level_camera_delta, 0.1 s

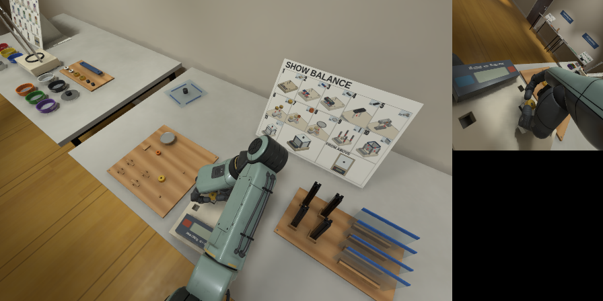R -54 607 284, -4 100 6, -100 -5 8, 3, tips 23 41 128, 31 73 130, 8 53 77, -13 50 69. Base. Camera 661, -2 79 61, 100 3 0

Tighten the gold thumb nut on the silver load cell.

R500501500499499500497t501518491i496481489m500500500r500502498 B500500500
